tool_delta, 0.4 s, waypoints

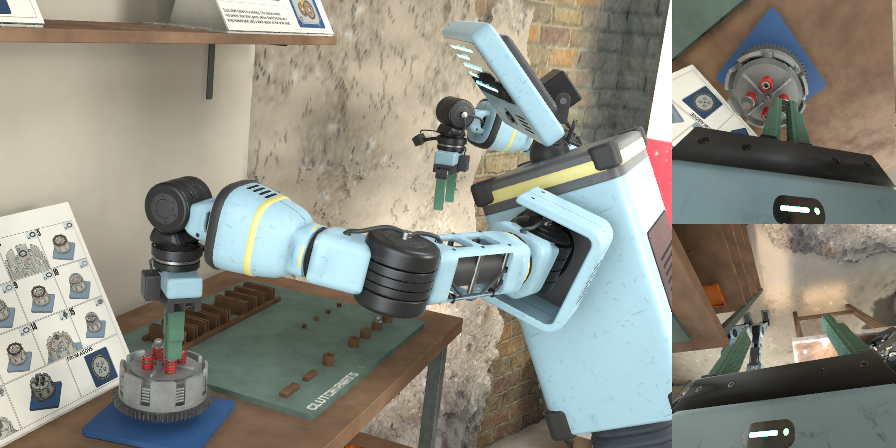R 291 409 2008, 0 100 0, 35 0 94, 100. L -188 478 1150, 0 100 1, 39 1 -92, 9. Base. Camera 602, 2 24 97, 100 -9 0

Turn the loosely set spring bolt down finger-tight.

R500500501500500500500 L500501501499500554491 B500500500
